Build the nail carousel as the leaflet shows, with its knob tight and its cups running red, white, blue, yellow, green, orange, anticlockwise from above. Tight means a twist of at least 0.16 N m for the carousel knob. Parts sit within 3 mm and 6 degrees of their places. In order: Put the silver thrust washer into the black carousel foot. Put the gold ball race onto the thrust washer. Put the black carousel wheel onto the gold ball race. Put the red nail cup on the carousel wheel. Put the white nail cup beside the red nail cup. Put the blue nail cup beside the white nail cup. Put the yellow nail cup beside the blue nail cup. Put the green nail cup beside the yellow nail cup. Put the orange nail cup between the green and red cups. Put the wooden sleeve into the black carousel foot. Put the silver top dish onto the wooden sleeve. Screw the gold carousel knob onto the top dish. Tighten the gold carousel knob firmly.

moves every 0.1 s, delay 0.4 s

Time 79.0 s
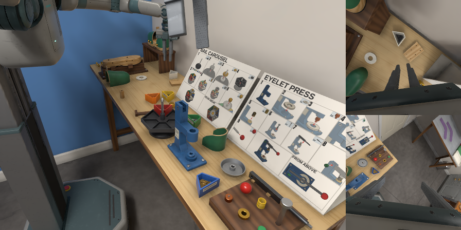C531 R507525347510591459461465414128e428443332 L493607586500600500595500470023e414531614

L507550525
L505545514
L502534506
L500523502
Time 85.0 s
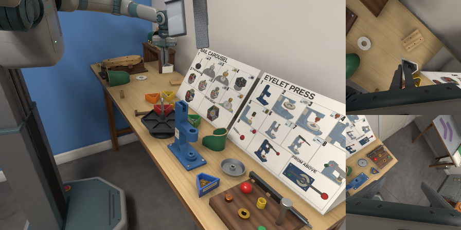C531 R507525347510591459461465415128e428444333 L489612563501600501597499475008e419535611

L489499437499505500500
L488498438500505500500
L488499439500505500500e535508466
L488499438499505500500
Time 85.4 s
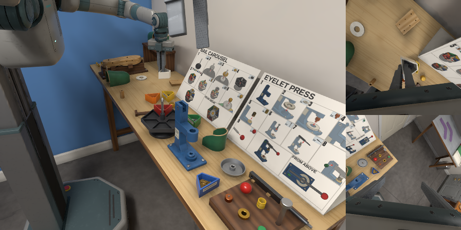C531 R507525347510591459461465414128e428443332 L484612539501600501595499469008e431538602

L488500438499505500500
L488500437499505500500
L488500437500505500500e534508453
L488499437500505500500
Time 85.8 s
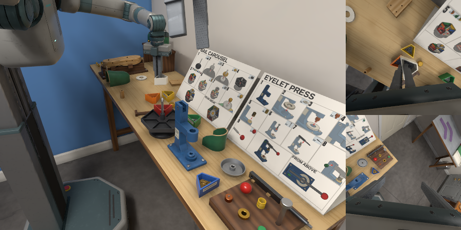C531 R507525347510591459461465414128e428443332 L481612518501600501593499463008e442541591

L488498438500505500500
L488498438499505500500
L488499440499505500500
L489500447499504500500
